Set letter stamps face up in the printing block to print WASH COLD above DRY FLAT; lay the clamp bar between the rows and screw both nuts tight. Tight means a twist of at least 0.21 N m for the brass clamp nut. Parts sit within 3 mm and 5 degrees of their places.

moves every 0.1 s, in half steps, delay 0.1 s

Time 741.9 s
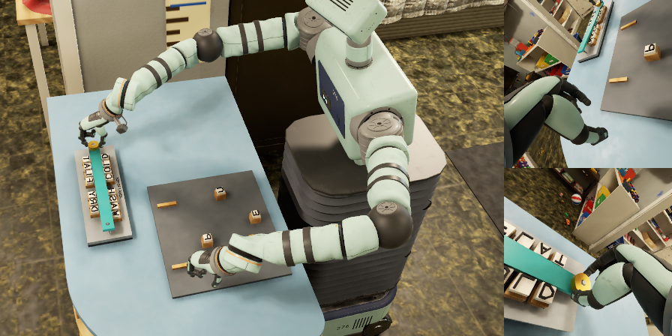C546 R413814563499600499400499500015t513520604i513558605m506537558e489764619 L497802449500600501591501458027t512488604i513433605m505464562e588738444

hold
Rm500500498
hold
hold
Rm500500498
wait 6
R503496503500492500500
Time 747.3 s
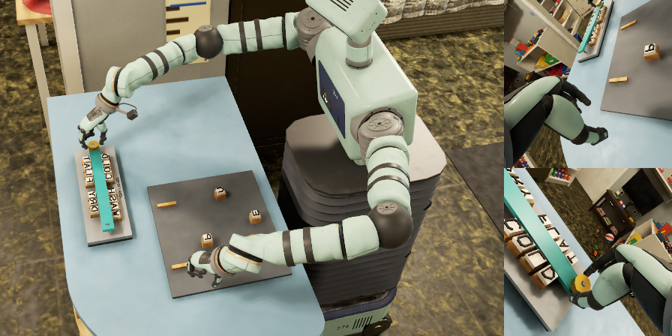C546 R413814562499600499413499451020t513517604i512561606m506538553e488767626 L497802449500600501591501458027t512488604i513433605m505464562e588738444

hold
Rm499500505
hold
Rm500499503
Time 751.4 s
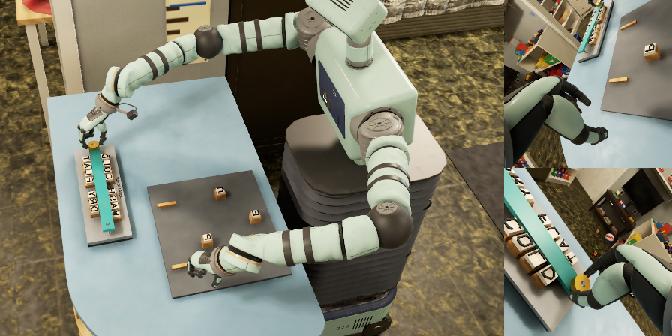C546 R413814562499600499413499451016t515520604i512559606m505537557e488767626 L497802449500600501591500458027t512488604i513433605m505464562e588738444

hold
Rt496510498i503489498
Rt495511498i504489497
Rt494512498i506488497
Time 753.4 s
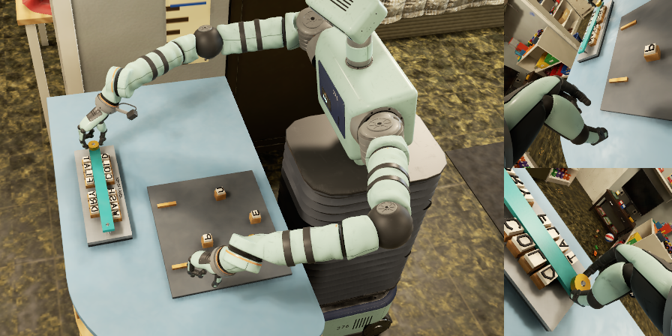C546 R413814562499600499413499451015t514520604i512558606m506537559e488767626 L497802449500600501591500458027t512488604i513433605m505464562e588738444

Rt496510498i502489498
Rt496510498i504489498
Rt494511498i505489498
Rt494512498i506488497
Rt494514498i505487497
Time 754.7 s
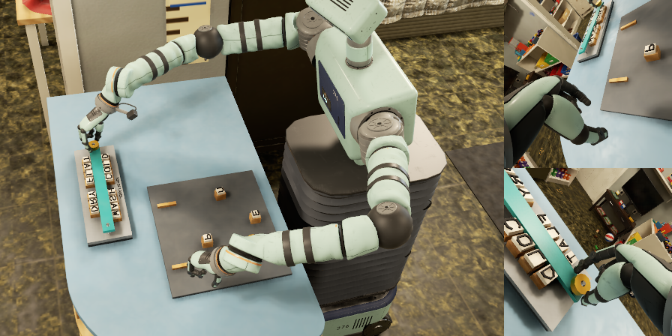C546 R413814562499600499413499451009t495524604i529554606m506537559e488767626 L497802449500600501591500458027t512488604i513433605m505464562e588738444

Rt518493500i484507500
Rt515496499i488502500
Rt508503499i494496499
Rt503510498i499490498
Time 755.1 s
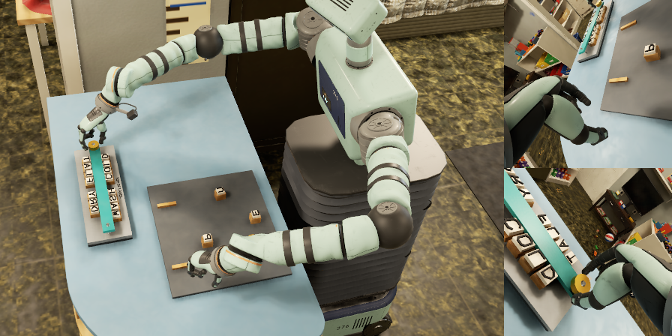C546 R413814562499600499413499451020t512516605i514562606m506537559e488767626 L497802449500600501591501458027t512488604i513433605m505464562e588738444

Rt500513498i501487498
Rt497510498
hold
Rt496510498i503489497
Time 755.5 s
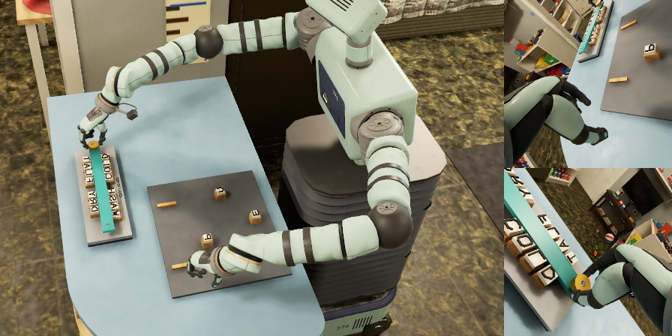C546 R413814562499600499413499451015t513520604i512558606m506537559e488767626 L497802449500600501591501458027t512488604i513433605m505464562e588738444

Rt495511498i505489497
Rt494512498i506488497
Rt494513498i506488497
Rt495514498i504487497
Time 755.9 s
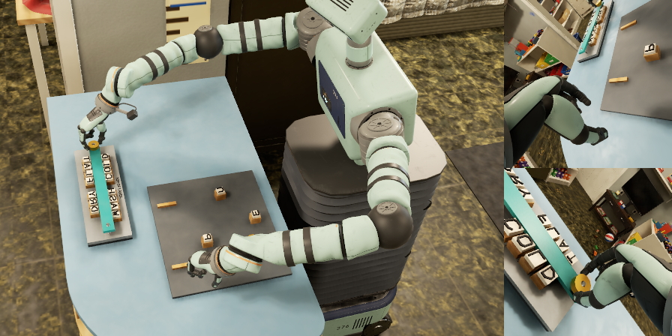C546 R413814562499600499413499451014t508521604i518557606m506537559e488767626 L497802449500600501591501458027t512488604i513433605m505464562e588738444

Rt497515499i502487498
Rt499514499i500487498
Rt494503500i503498500
Rt494500499i504502499
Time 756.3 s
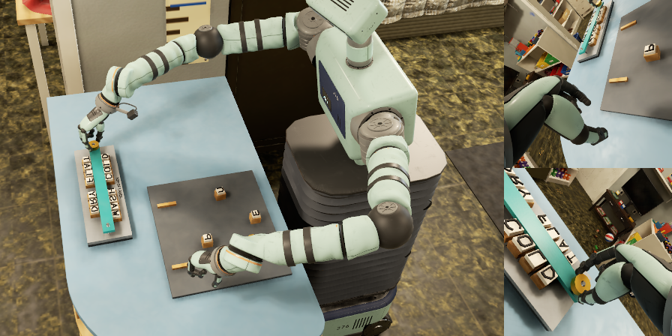C546 R413814562499600499413499451008t500524605i526552606m506537559e488767626 L497802449500600501591501458027t512488604i513433605m505464562e588738444

Rt495498499
Rt501495500i498506500
Rt509492500i491508500
Rt516492500i485508500
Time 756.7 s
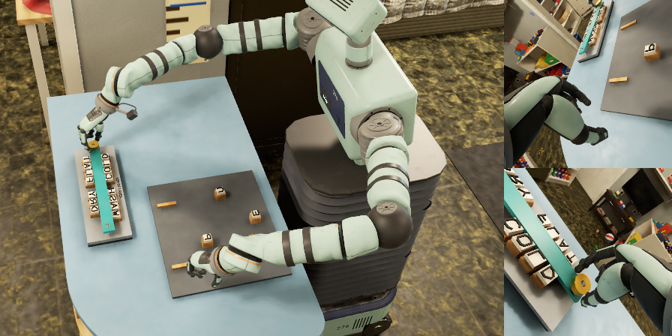C546 R413814562499600499413499451012t497522604i527556606m506537559e488767626 L497802449500600501591500458027t512488604i513433605m505464562e588738444

Rt517494500i486505500
Rt511500499i491499500
Rt505508499i497492500
Rt501513498i500487498
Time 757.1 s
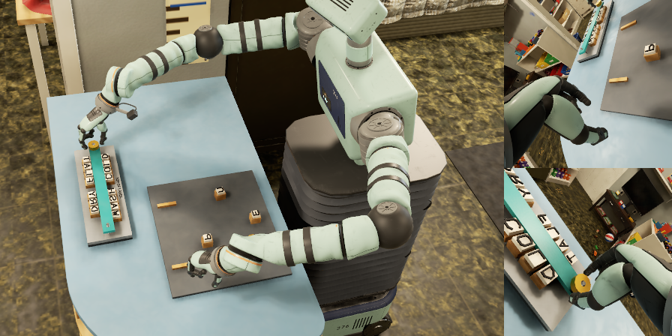C546 R413814562499600499413499451020t514517604i512561606m506537559e488767626 L497802449500600501591501458027t512488604i513433605m505464562e588738444

Rt498511498i502488498
hold
Rt497510498
Rt496510498i504489497
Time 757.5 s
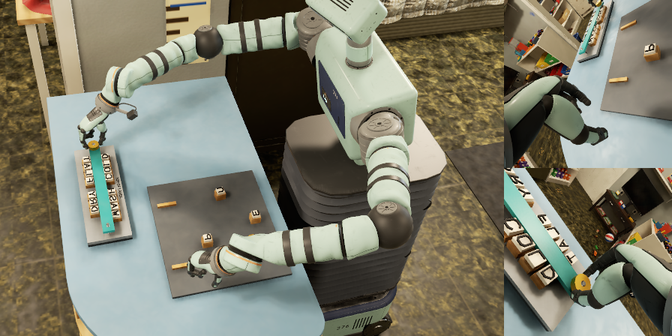C546 R413814562499600499413499451015t513520604i513558606m506537559e488767626 L497802449500600501591500458027t512488604i513433605m505464562e588738444

Rt494511498i505488497
Rt493512498i506488497
Rt494514498i505487497
Rt496515499i503487498
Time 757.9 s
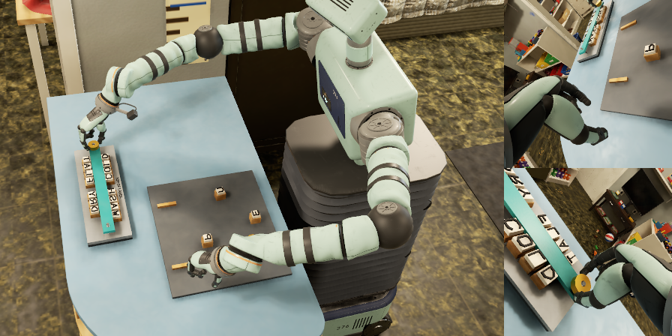C546 R413814562499600499413499451013t507521604i520556606m506537559e488767626 L497802449500600501591501458027t512488604i513433605m505464562e588738444

Rt498515499i501487498
Rt495504500i504497500
Rt495501499i505500499
Rt494498499i504502499
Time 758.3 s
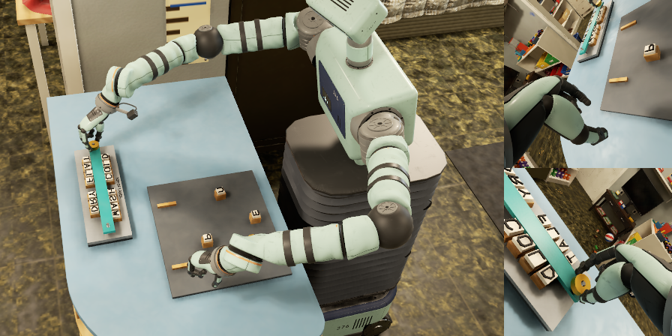C546 R413814562499600499413499451007t499525605i526552606m506537559e488767626 L497802449500600501591501458027t512488604i513433605m505464562e588738444

Rt499496500i501504500
Rt506493500i494507500
Rt514492500i486508500
Rt517493500i484506500
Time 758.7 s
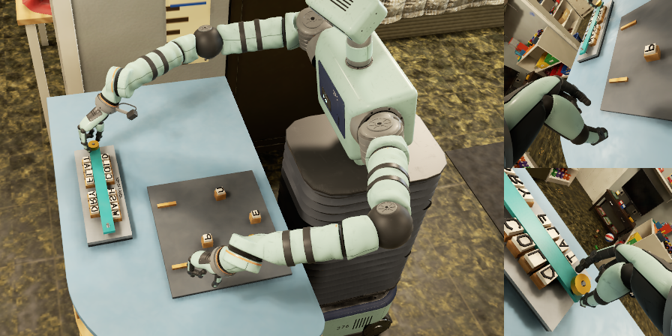C546 R413814562499600499413499451014t499521605i526557606m506537559e488767626 L497802449500600501591501458027t512488604i513433605m505464562e588738444

Rt513498500i488502500
Rt507504499i495495499
Rt503511498i500489498
Rt501512498i502487498
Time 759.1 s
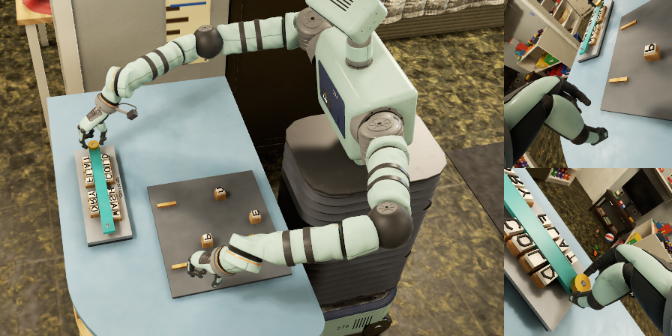C546 R413814562499600499413499451017t514519604i512559606m506537559e488767626 L497802449500600501591500458027t512488604i513433605m505464562e588738444

Rt498510498
Rt497510498
Rt496510498i503489498
Rt495511498i505489497
Rt494512498i506488497
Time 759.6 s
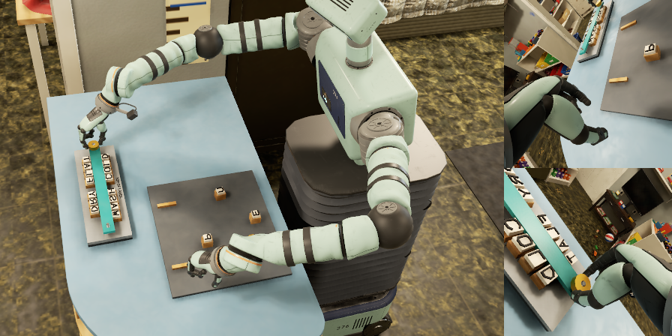C546 R413814562499600499413499451015t512520604i513558606m506537559e488767626 L497802449500600501591501458027t512488604i513433605m505464562e588738444

Rt494513498i505487497
Rt496514499i504487498
Rt498515499i502487498
Rt500514499i500488497
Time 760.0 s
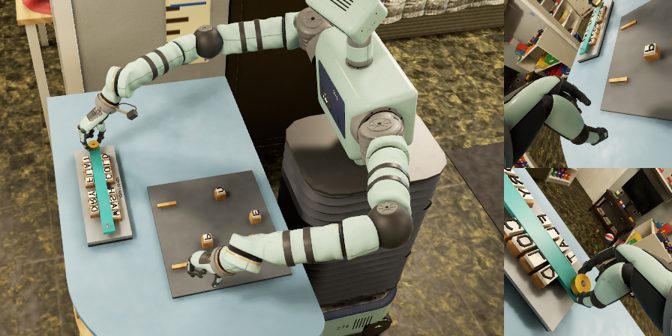C546 R413814562499600499413499451011t504522604i522555606m506537559e488767626 L497802449500600501591501458027t512488604i513433605m505464562e588738444

Rt495502500i504499500
Rt494499500i504502500
Rt496497500i503504500
Rt503494500i497507500
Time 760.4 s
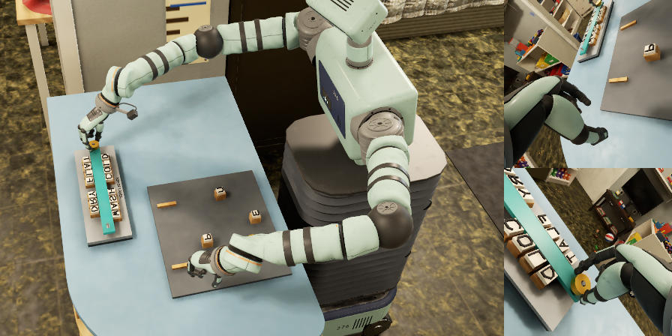C546 R413814562499600499413499451008t497524605i528552606m506537559e488767626 L497802449500600501591500458027t512488604i513433605m505464562e588738444

Rt511492500i489508500
Rt517493500i484507500
Rt515496499i486503500
Rt509502499i492497499
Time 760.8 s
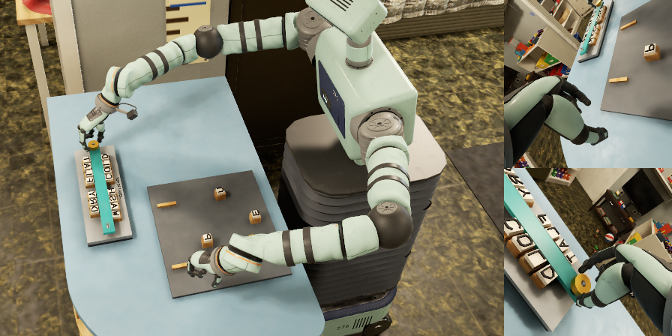C546 R413814562499600499413499451017t502519605i523559606m506537559e488767626 L497802449500600501591500458027t512488604i513433605m505464562e588738444

Rt504508499i498491499
Rt501512498i501487498
Rt498510498
Rt497510498i502489498
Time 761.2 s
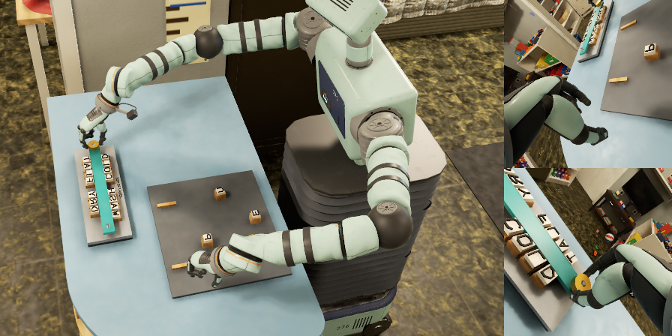C546 R413814562499600499413499451015t514520604i512558606m506537559e488767626 L497802449500600501591500458027t512488604i513433605m505464562e588738444

Rt496510498i503489497
Rt496511498i505489497
Rt495512498i506488497
Rt494513498i505488497
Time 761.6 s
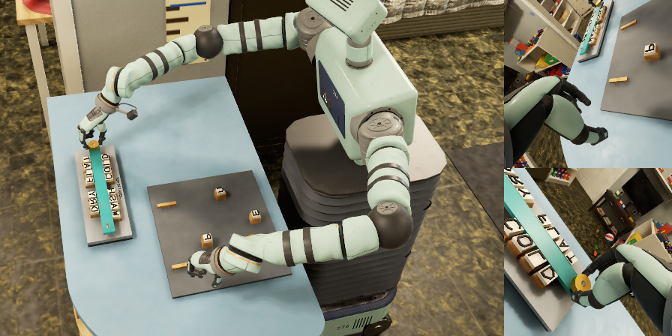C546 R413814562499600499413499451014t511520605i515557606m506537559e488767626 L497802449500600501591501458027t512488604i513433605m505464562e588738444

Rt495514498i504487497
Rt496514498i502487497
Rt498514499i501487498
Rt495504500i504497500
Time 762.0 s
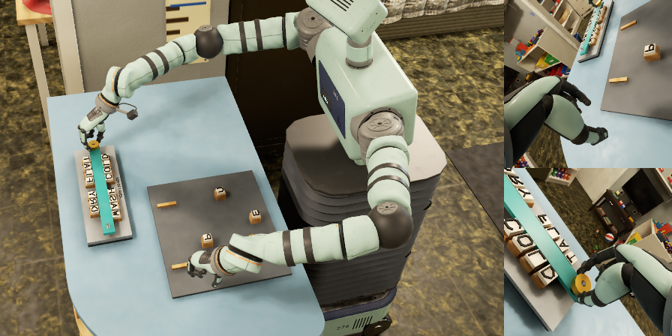C546 R413814562499600499413499451009t502523605i524554606m506537559e488767626 L497802449500600501591501458027t512488604i513433605m505464562e588738444

Rt494501500i505501500
Rt495499500i504503500
Rt500496500i500505500
Rt508492500i492508500
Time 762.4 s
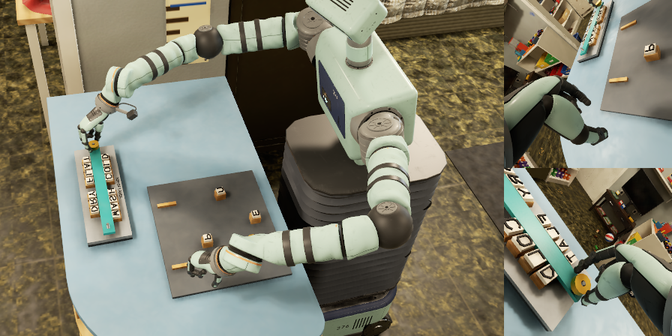C546 R413814562499600499413499451009t495524604i529554606m506537559e488767626 L497802449500600501591500458027t512488604i513433605m505464562e588738444

Rt515491500i485508500
Rt517494500i485506500
Rt512499499i490500499
Rt506506499i496493499
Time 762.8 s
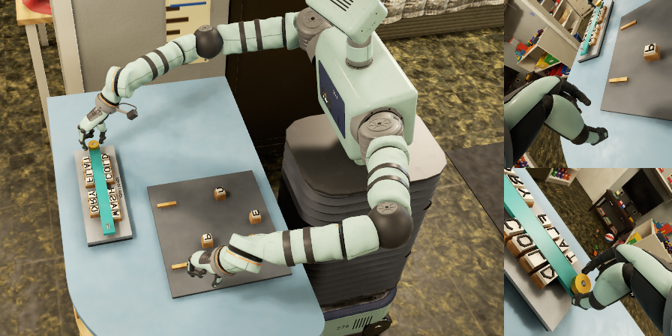C546 R413814562499600499413499451021t511516605i515562606m506537559e488767626 L497802449500600501591501458027t512488604i513433605m505464562e588738444

Rt502512498i500488498
Rt498511498i501488498
hold
Rt496510498i502489498
Rt496510498i504489498
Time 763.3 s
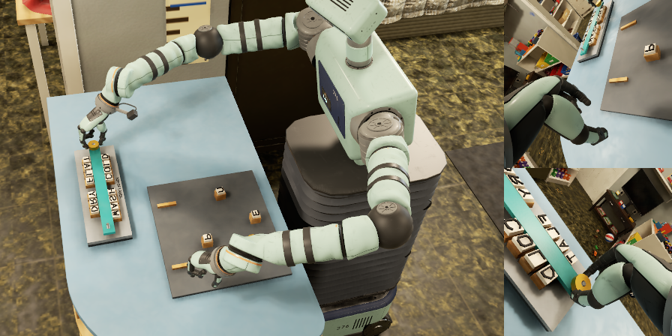C546 R413814562499600499413499451015t513520604i512558606m506537559e488767626 L497802449500600501591501458027t512488604i513433605m505464562e588738444

Rt495511498i505489497
Rt494512498i506488497
Rt494513498i505487497
Rt495514499i503487498
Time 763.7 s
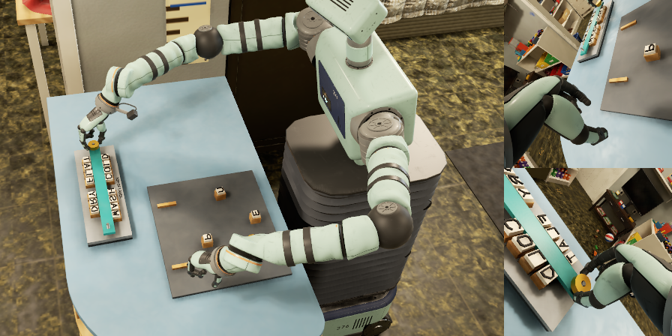C546 R413814562499600499413499451013t507521604i519556606m506537559e488767626 L497802449500600501591501458027t512488604i513433605m505464562e588738444

Rt497515499i501487498
Rt495505500i504496500
Rt495502499i505499499
Rt494499499i504502499
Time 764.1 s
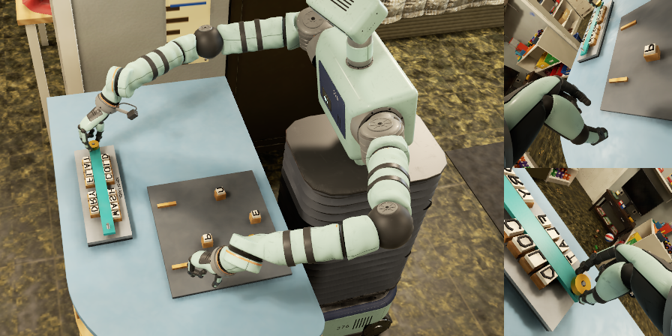C546 R413814562499600499413499451008t499524605i526553606m506537559e488766626 L497802449500600501591501458027t512488604i513433605m505464562e588738444

Rt498497500i502503500
Rt504494500i495507500
Rt513492500i488508500
Rt517493500i483507500
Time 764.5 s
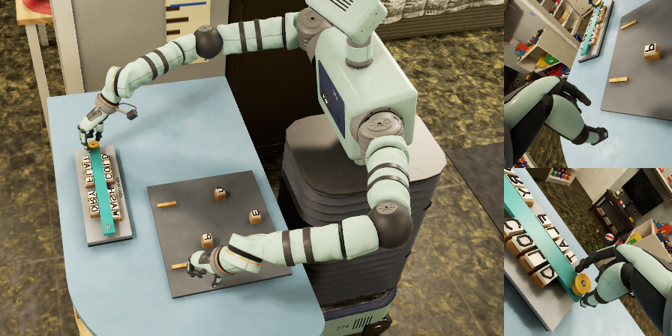C546 R413814562499600499413499451013t498521605i526557606m506537559e488767626 L497802449500600501591500458027t512488604i513433605m505464562e588738444

Rt514497499i487503500
Rt508503499i494496500
Rt503510499i499489499
Rt501512498i502487498
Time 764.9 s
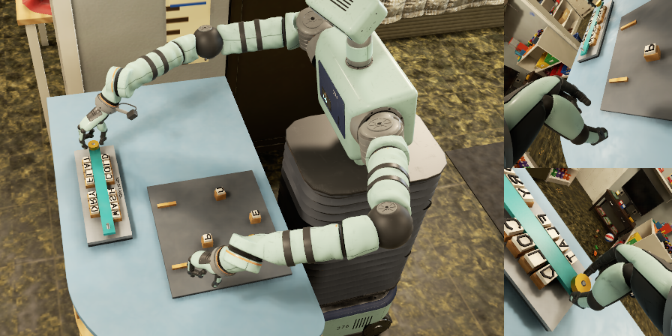C546 R413814562499600499413499451018t514518604i512560606m506537559e488767626 L497802449500600501591500458027t512488604i513433605m505464562e588738444

Rt498510499i502489498
hold
Rt497510498i503489497
Rt496510498i504489497
Rt495511498i505488497
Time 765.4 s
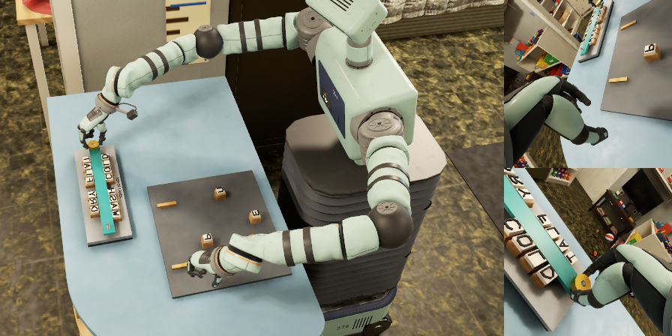C546 R413814562499600499413499451015t513520605i513558606m506537559e488767626 L497802449500600501591501458027t512488604i513433605m505464562e588738444

Rt494512498i504488497
Rt495513498i503488497
Rt497514498i502487497
hold
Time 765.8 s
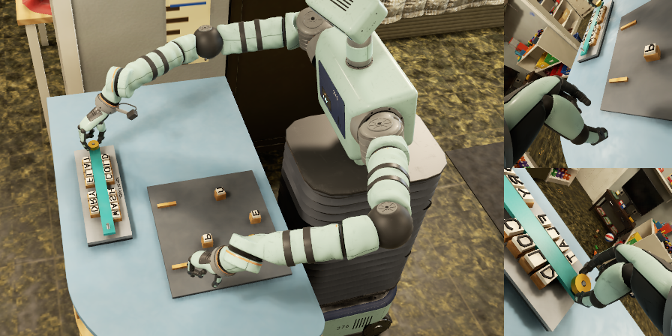C546 R413814562499600499413499451013t505522605i520556606m506537559e488767626 L497802449500600501591501458027t512488604i513433605m505464562e588738444

Rt496502500i504498500
Rt495498500i504502500
hold
Rt502495500i499505500
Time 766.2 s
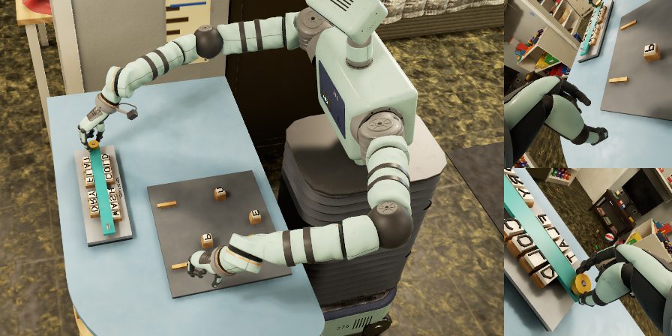C546 R413814562499600499413499451010t499523605i525554606m506537559e488767626 L497802449500600501591501458027t512488604i513433605m505464562e588738444

Rt509494500i492506500
Rt515494500i487506500
Rt514496500i487504500
Rt509501499i492498499
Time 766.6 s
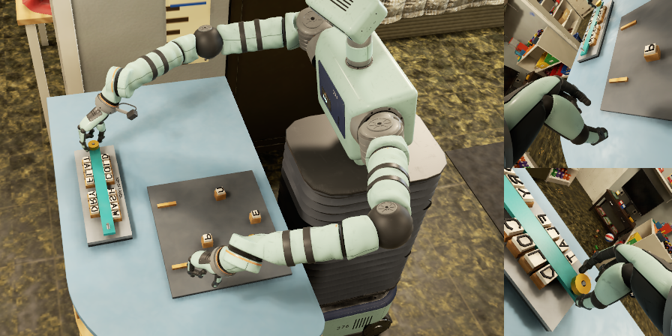C546 R413814562499600499413499451019t506517605i520561606m506537559e488767626 L497802449500600501591501458027t512488604i513433605m505464562e588738444

Rt504508499i498492499
Rt501512498i501487498
Rt498511498i502488498
hold
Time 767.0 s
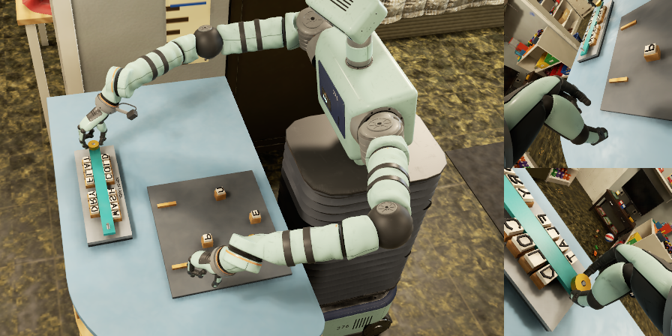C546 R413814562499600499413499451015t514520604i512558606m506537559e488767626 L497802449500600501591500458027t512488604i513433605m505464562e588738444

hold
Rt498509498
Rt497510498i502490498
Ri503489498
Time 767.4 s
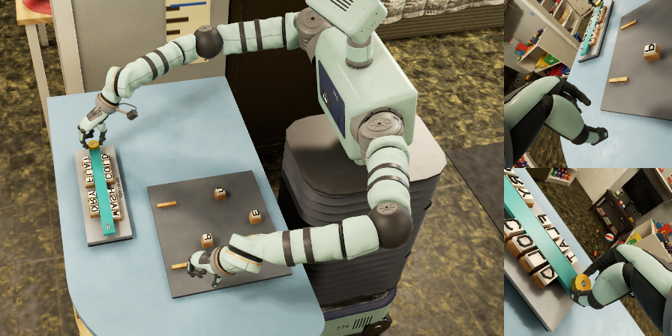C546 R413814562499600499413499451015t513520604i513558606m506537559e488767626 L497802449500600501591501458027t512488604i513433605m505464562e588738444

Rt496510498
Ri503489497
hold
Rt498500500i501500500
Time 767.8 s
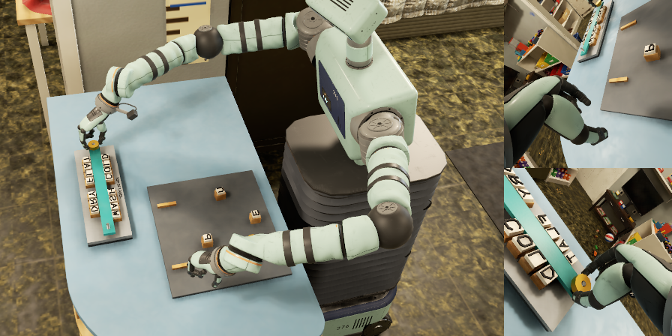C546 R413814562499600499413499451014t510520604i516557606m506537559e488767626 L497802449500600501591501458027t512488604i513433605m505464562e588738444

Rt498497500i501503500
Rt498496500i501505500
Rt500496500i500504500
Rt503497500i497503500
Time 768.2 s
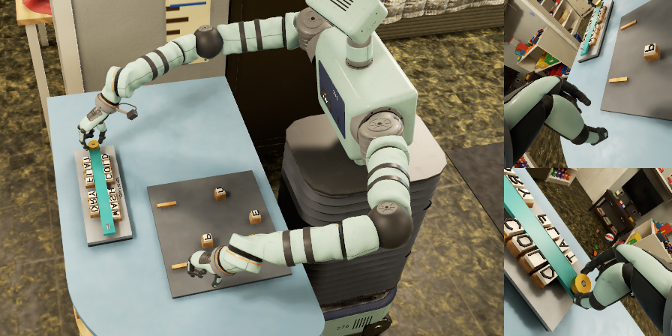C546 R413814562499600499413499451018t508518604i518560606m506537559e488767626 L497802449500600501591501458027t512488604i513433605m505464562e588738444

Rt506498500i495501500
Rt507499500i495500500
Rt505502500i497498500
Rt502507499i499493499
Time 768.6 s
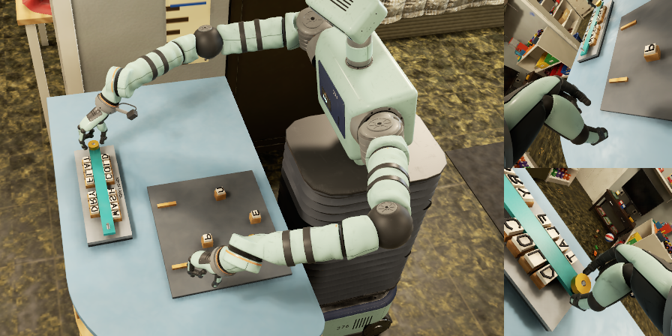C546 R413814562499600499413499451022t512515604i513562606m506537559e488767626 L497802449500600501591500458027t512488604i513433605m505464562e588738444

Rt501512499i501489499
Rt500513498i501487498
Rt498510498
Rt497509498
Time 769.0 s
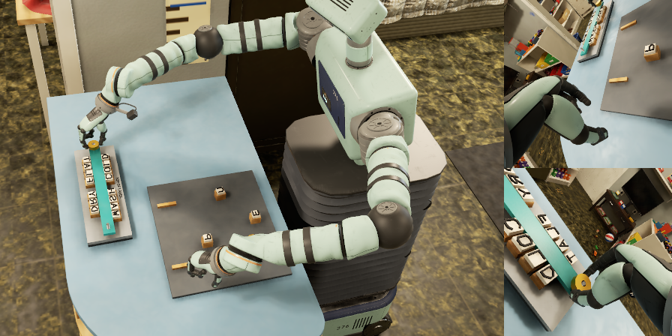C546 R413814562499600499413499451015t514520604i512558606m506537559e488767626 L497802449500600501591501458027t512488604i513433605m505464562e588738444

hold
hold
Rt498509498i502490497
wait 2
Rt497510498i502490498
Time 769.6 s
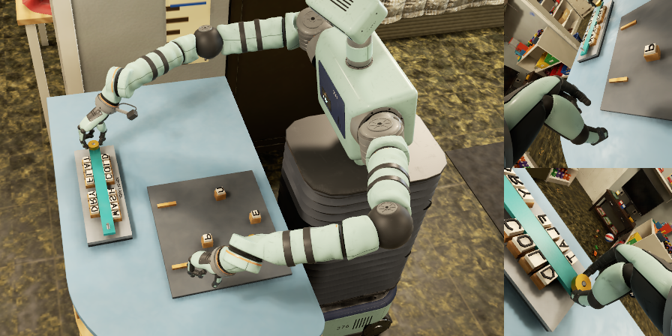C546 R413814562499600499413499451015t513520604i513558606m506537559e488767626 L497802449500600501591501458027t512488604i513433605m505464562e588738444

hold
Rt499498500i501501500
Rt499495500i500504500
Rt500495500i500504500
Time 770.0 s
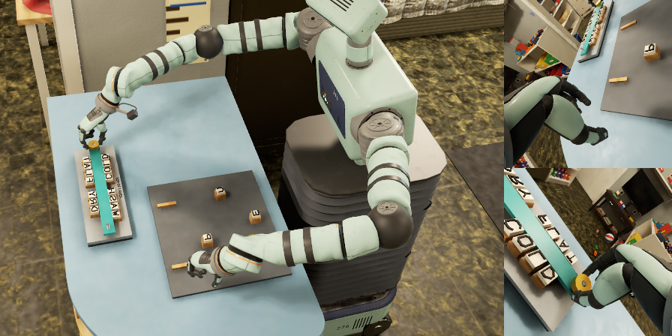C546 R413814562499600499413499451016t512519604i514559606m506537559e488767626 L497802449500600501591501458027t512488604i513433605m505464562e588738444

Ri499503500
Rt502498500i498501500
Rt503499500i498501500
Rt503501500i499499500
Rt502504500i500496500
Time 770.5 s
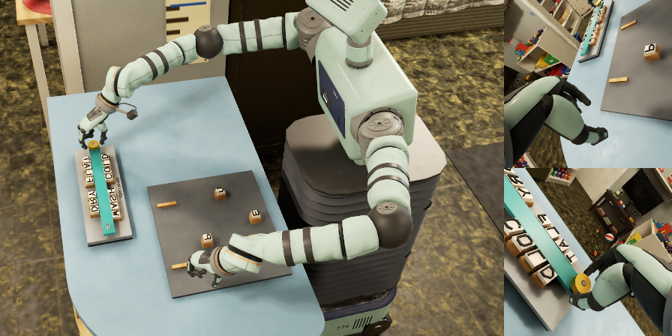C546 R413814562499600499413499451022t513515604i512562606m506537559e488767626 L497802449500600501591501458027t512488604i513433605m505464562e588738444

Rt500510499i501490499
Rt500513498i502487498
Rt498511498i502488498
Rt498509498
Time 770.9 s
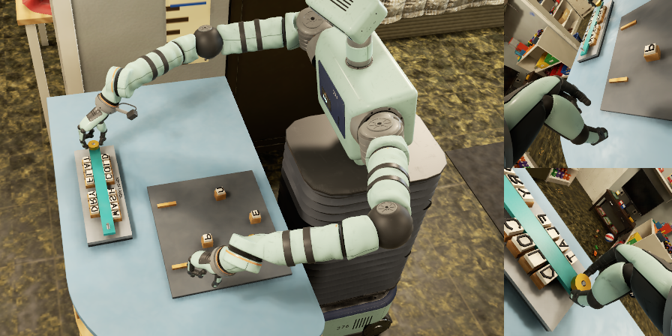C546 R413814562499600499413499451015t514520604i512558606m506537559e488767626 L497802449500600501591500458027t512488604i513433605m505464562e588738444

hold
Rt498509498i501490498
hold
hold
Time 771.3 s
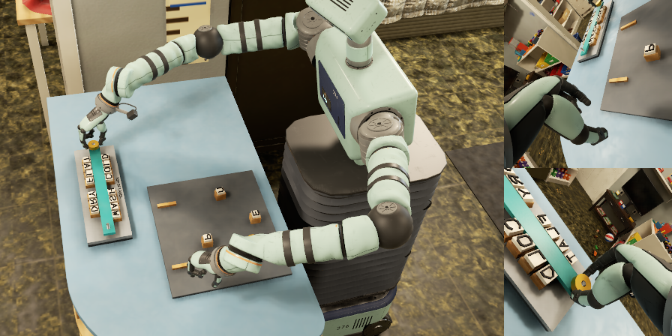C546 R413814562499600499413499451015t513520604i513558606m506537559e488767626 L497802449500600501591501458027t512488604i513433605m505464562e588738444

Rt498509498
hold
hold
Rt500499500i501500500
Rt500496500i500503500
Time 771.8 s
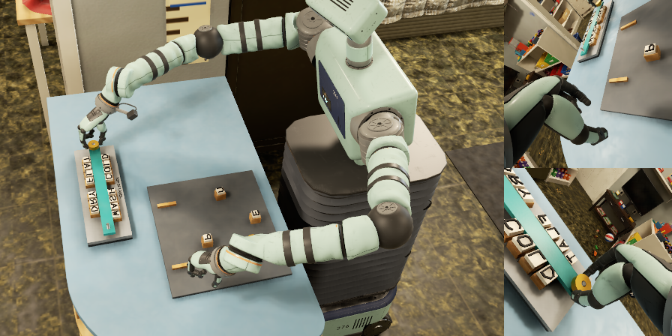C546 R413814562499600499413499451015t512520604i512558606m506537559e488767626 L497802449500600501591501458027t512488604i513433605m505464562e588738444

Rt500495500i500504500
hold
Rt501498500i499502500
Rt502499500
hold
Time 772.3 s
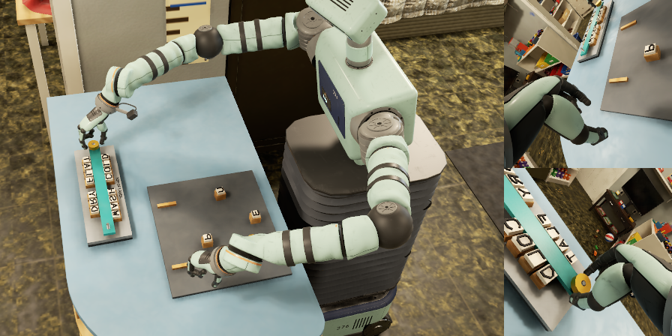C546 R413814562499600499413499451021t512516604i513562606m506537559e488767626 L497802449500600501591500458027t512488604i513433605m505464562e588738444

Rt502503500i500498500
Rt501508499i501493499
Rt500512498i501488498
Rt498512498i502487498
hold
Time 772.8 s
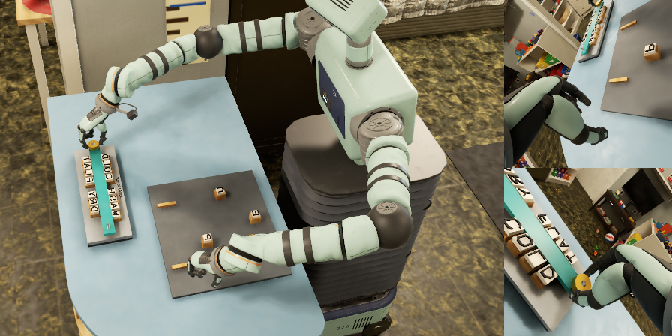C546 R413814562499600499413499451015t515520604i512558606m506537559e488767626 L497802449500600501591500458027t512488604i513433605m505464562e588738444

hold
hold
Rt498509498
hold
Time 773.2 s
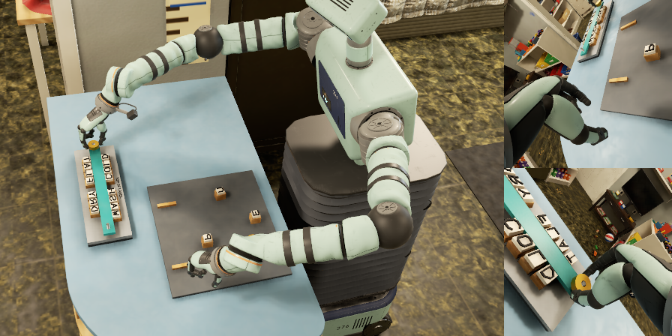C546 R413814562499600499413499451015t514520604i513558606m506537559e488767626 L497802449500600501591501458027t512488604i513433605m505464562e588738444

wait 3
Rt501509498
Rt501505499i500494498
Rt501498500i499501499
Rt500495500i499505499
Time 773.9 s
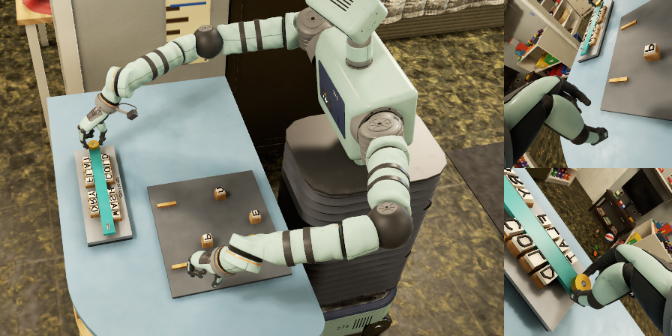C546 R413814562499600499413499451015t514520604i513558606m506537559e488767626 L497802449500600501591501458027t512488604i513433605m505464562e588738444

Ri499504500
hold
Ri500501500
Rt499499500
Rt500501500
Rt499500500m500500502
Ri501501500
hold
Rm500500501 L506496511500502500500
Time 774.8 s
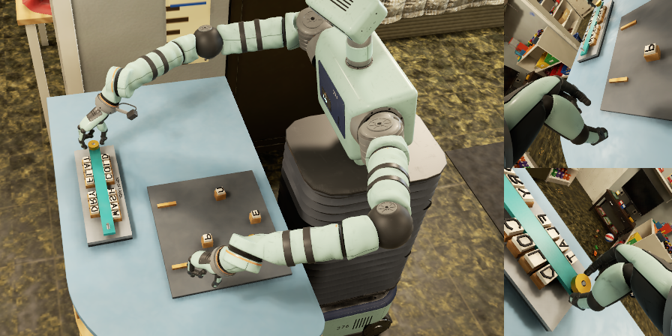C546 R413814562499600499413499451022t513516604i512562605m506537560e488767626 L497802449500600501591500458027t512488604i513433605m505464562e588738444

Rm500499502 L514498523500504500500
L522498535500506500500
L527496546500510500500
L532496555500512500500
